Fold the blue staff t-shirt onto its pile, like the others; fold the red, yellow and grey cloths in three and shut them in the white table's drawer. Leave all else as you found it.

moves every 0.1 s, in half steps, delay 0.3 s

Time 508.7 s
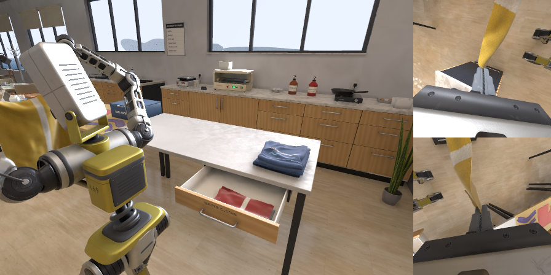C522 R341545485462591515422460548002e403537517 L309545433469591527579541454001e322533359

B451500501
B460500501
B469500500
B480500500
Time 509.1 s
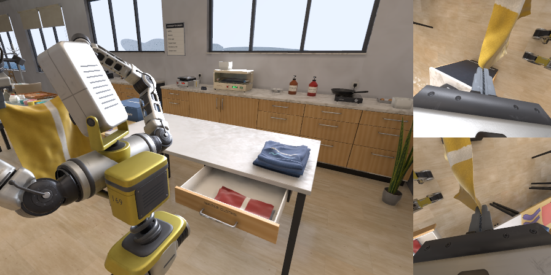C522 R363545471462591515422459548002e426537503 L331544419468591527579541454001e345533344

B491500500
B498500498
B499500492
B498500485
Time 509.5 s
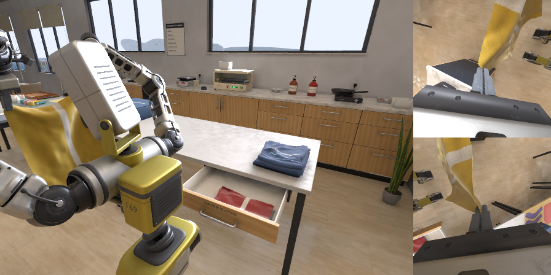C522 R374545465462591515422459548002e439537495 L342544412468591527579541455001e358533337

B495500478
B493500472
B492500466
R502498501500502500500 L502500501 B492500460
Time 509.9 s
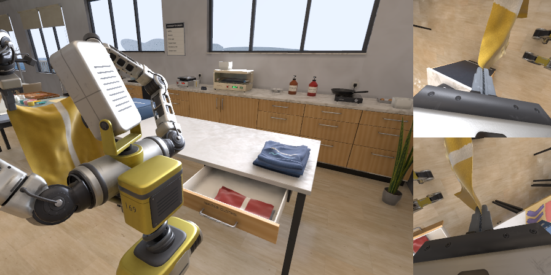C522 R376545467462591516424460550002e442537495 L343545415470591528578541452001e357533338

B491500454
L501500503500502500500 B489501449
B488501444
B487501439
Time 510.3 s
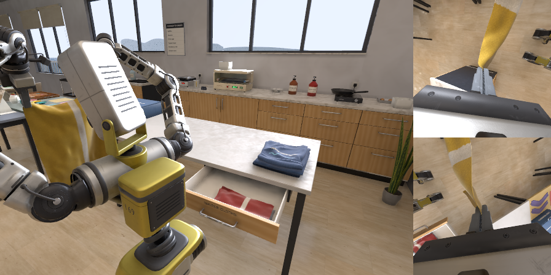C522 R388545473465591520430460559002e455537493 L349545425473591531572541444001e355533346

B487501435
R502500501 B486501431
B485501428
B484501425
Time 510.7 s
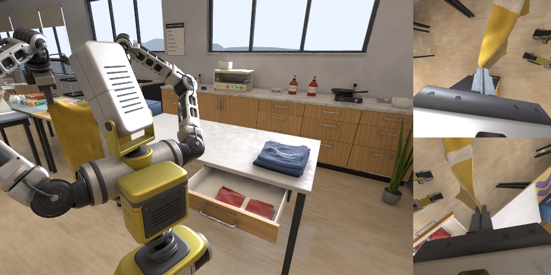C522 R408545478469591526442460571002e476537486 L361545438479591535560541431001e352533359

B484501422
L500500500 B484501420
B483501419
B483501418
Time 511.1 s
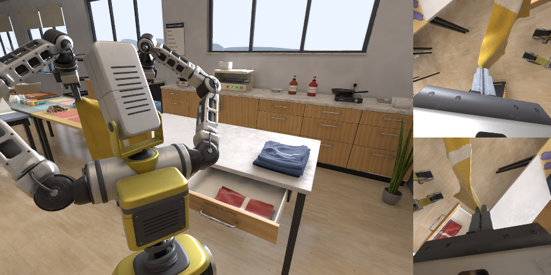C522 R434545480476591533460460582002e502537472 L379545452488591539543541419001e352533376

R501500498 B483501418
B483501418
B483502418
B484502420
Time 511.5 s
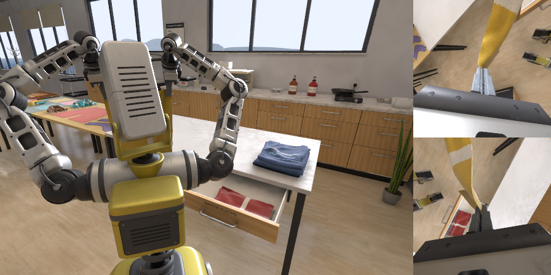C522 R462545475485591538482460590002e526537451 L402545462498591541521541411001e357533395

B484501422
B485501424
B485501427
B486501431
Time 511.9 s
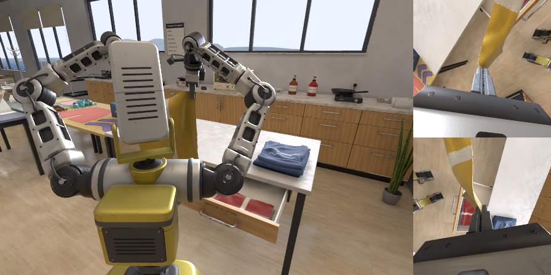C522 R488545463495591541505460591002e544537424 L426545465508591540498541409001e366533413

B486501435
B487501438
B488500443
B490500448
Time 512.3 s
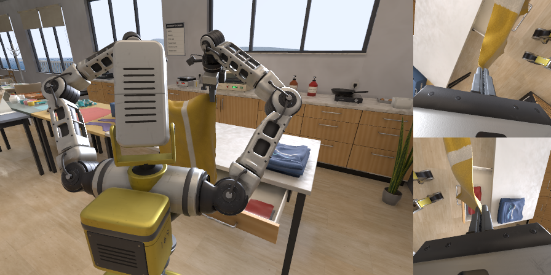C522 R507545448504591541525460588002e553537396 L448545464517591537478541411001e378533426

R499500502 B491500454
L497500501 B492501459
B492501465
B494500471
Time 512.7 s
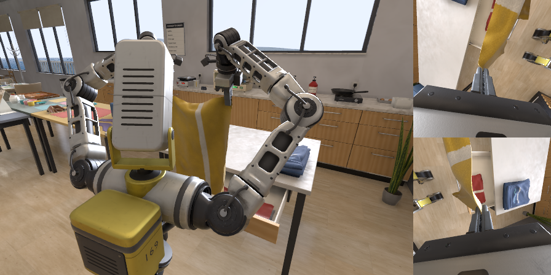C522 R520545433511591540540460582002e557537373 L465545459523591534463541416001e389533434

B496500478
B497500484
R497500503 B498500491
R497500501 L498500499
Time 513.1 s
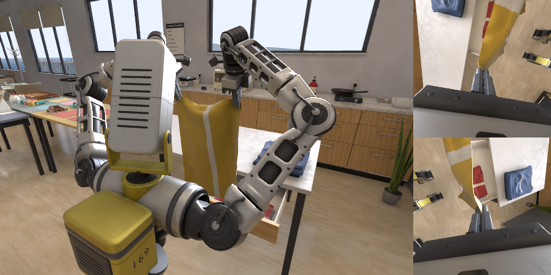C522 R526545423515591538548460578002e556537359 L473545455527591531455541421001e397533438

hold
hold
hold
hold
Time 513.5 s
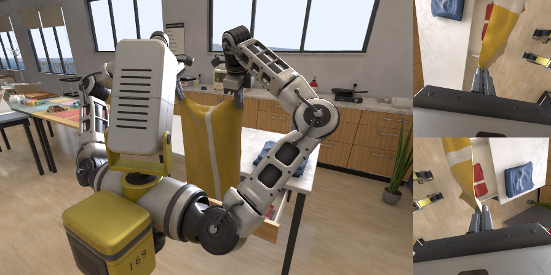C522 R527545421516591538550460577002e556537355 L475545454527591531453541422001e399533439

hold
hold
hold
hold
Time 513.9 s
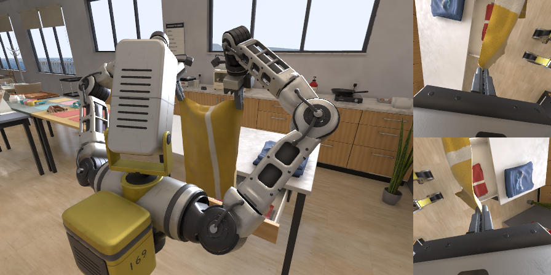C522 R527545421516591538550460577002e556537355 L475545454527591531453541422001e399533439

hold
hold
hold
hold
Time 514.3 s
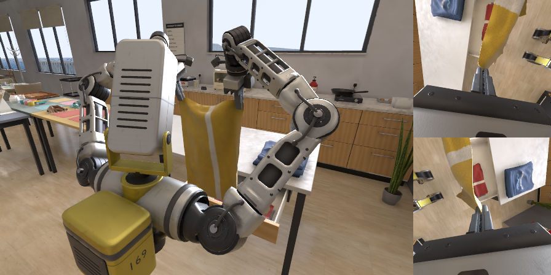C522 R527545421516591538550460577002e556537355 L475545454527591531453541422001e399533439

hold
hold
hold
hold
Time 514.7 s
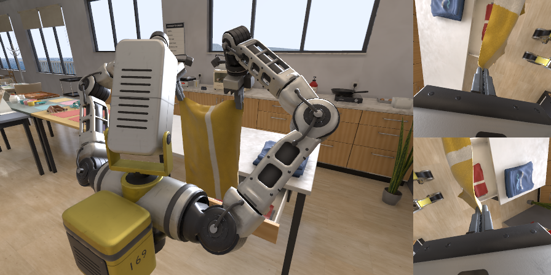C522 R527545421516591538550460577002e556537355 L475545454527591531453541422001e399533439

hold
hold
hold
hold
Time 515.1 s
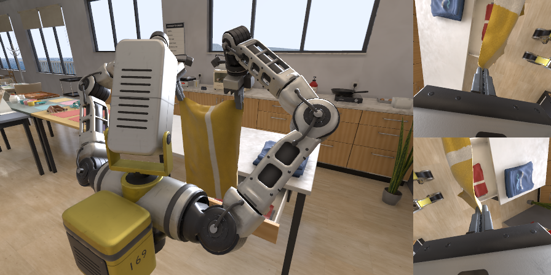C522 R527545421516591538550460577002e556537355 L475545454527591531453541422001e399533439

hold
hold
hold
hold
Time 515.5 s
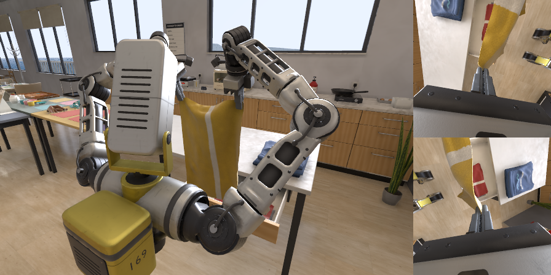C522 R527545421516591538550460577002e556537355 L475545454527591531453541422001e399533439

hold
hold
hold
B504500500
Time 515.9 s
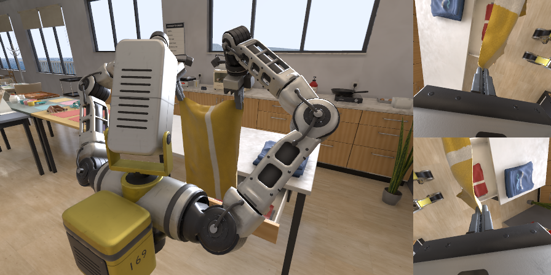C522 R527545421516591538550460577002e556537355 L475545454527591531453541422001e399533439

B514500501
B528500502
B540500503
B550500503
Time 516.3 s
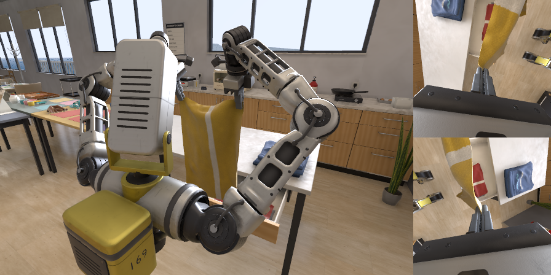C522 R528544422516591538550459577002e556537356 L475544454528591531453541422001e399533439

B556500504
B559500504
B559500504
B555501503
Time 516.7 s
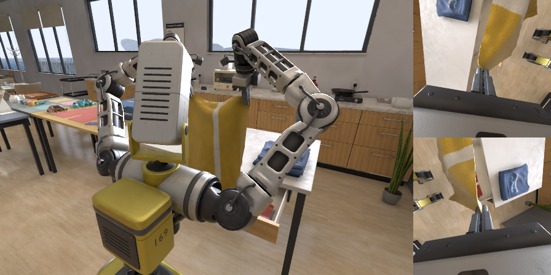C522 R537545439515591538549460577002e565537370 L485545471527591531454541421001e407533453

B548501503
B539500503
B527500502
B513500501
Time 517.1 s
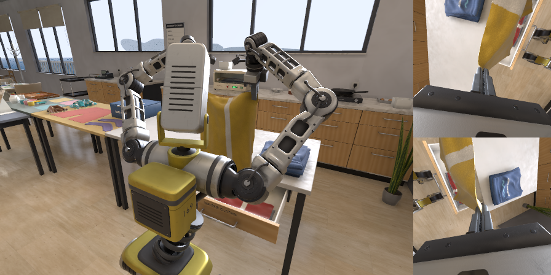C522 R550545462515591538548460578002e578537394 L497545494527591531454540421001e419533474

hold
hold
hold
hold
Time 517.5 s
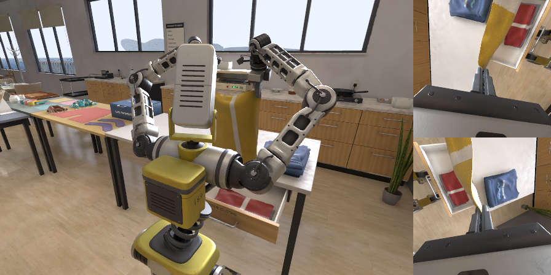C522 R554545472515591538548460578002e584537406 L501545503526591531455540420001e425533485

hold
hold
hold
R505504493497500501500 L505502493499500502500
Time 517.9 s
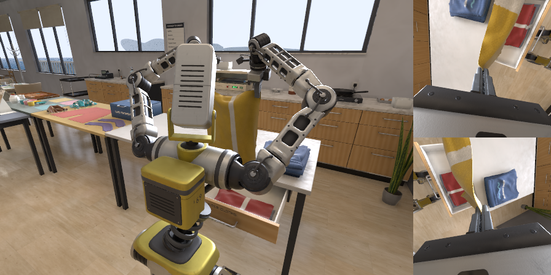C522 R554545471515591538548460578002e584537405 L501545502527591531455541421001e425533485

R507506486e506498483 L507504486497500503500
R512510477495500502500e506494470 L512506477494500504500
R516510472493500502500e508494467 L516508472494500504500
R518512472490500503500e508496467 L516508472494500506500
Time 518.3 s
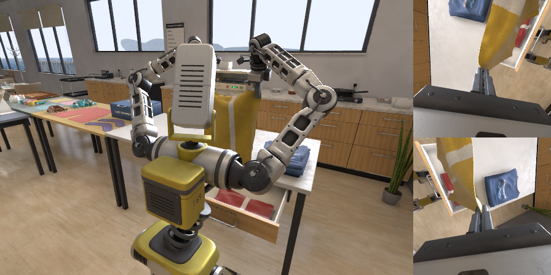C522 R554545470514592537548461579002e585537405 L501545501526592531455540420001e426533485

R516514472490500503500e508496467 L516508472494502506500
R517512470493500502500e508498467 L516510472494500506500
R515512469493500502500e509504474 L517510470494500506500
R516512472492502504500e513508481 L516508472494500504500
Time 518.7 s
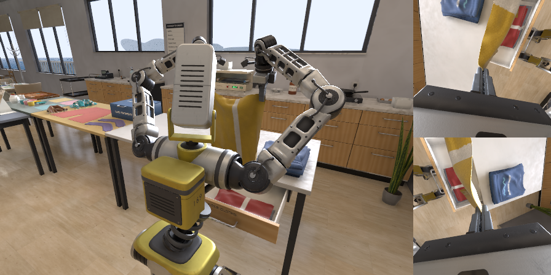C522 R558548464513594532548466581002e586536398 L505547495522594527453534419001e430531484

R516514472490502503500 L516508472494500504500
R516514472490500503500 L516508472494500506500
R517512470492500504500 L517508470494500506500
R517512470492500504500 L517508470494500506500
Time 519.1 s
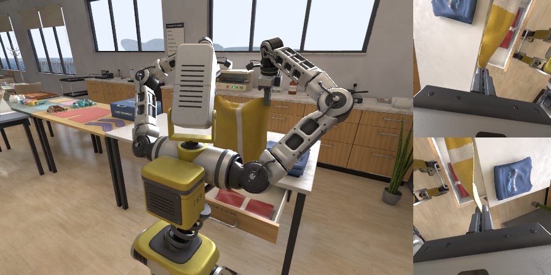C522 R562551458511596527549471582002e588536392 L508549489518596523452529417001e434529483

R514512471491500501500 L514508471494500506500
R513512475491500501500e507506481 L513508475494500504500
R514510477493500502500e504504478 L512508477494500504500
R511506481495500502500e502502482 L511506481
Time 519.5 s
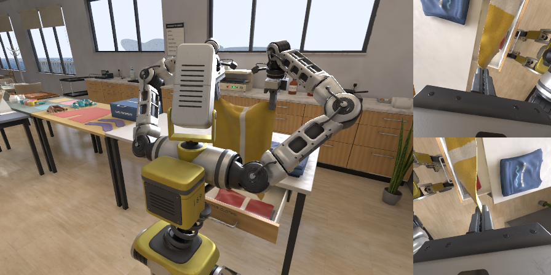C522 R565554451509597521550478584002e592539388 L512550482513597518451522416001e439528481

R507506486e501500485 L508502488497500503500
R502504494497500501500 L502500494
L501500498
L500500500
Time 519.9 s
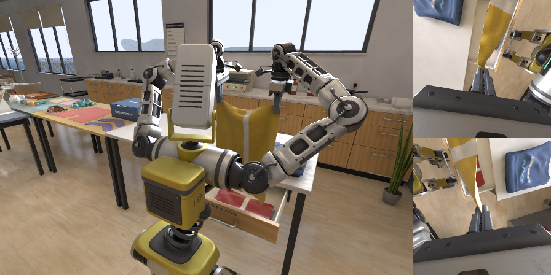C522 R568556446507598516550482585002e593541384 L515552477511598515450518415001e443527480

hold
hold
hold
hold
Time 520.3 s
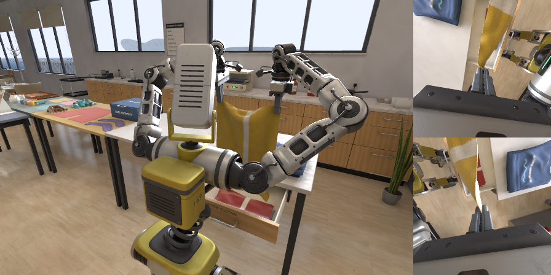C522 R568556446507599516550483585002e593541383 L515552477510598514450517415001e444527480

hold
hold
hold
hold
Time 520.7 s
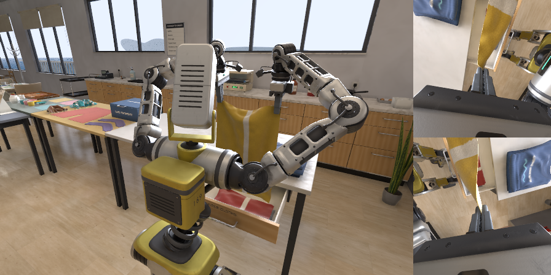C522 R568556446507599516550483585002e593541384 L515552477510598514450517415001e444527480

hold
hold
hold
hold
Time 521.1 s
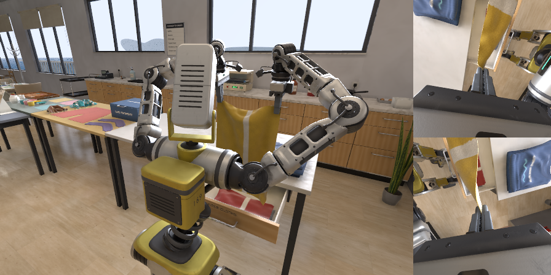C522 R568556446507599516550483585002e593541384 L515552477510598514450517415001e444527480

hold
hold
hold
hold
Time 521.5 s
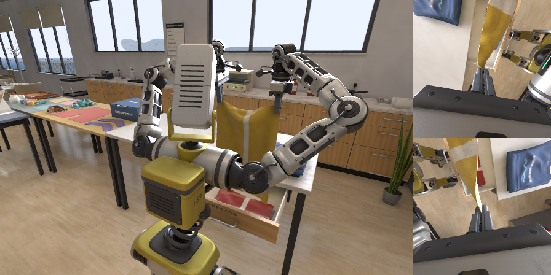C522 R568556446507599516550483585002e593541384 L515552477510598514450517415001e444527480

hold
hold
hold
hold
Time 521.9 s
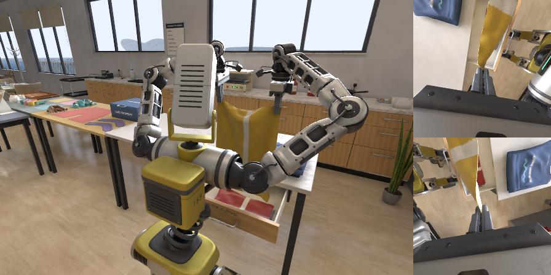C522 R568556446507599516550483585002e593541384 L515552477510598514450517415001e444527480

hold
hold
hold
hold
hold
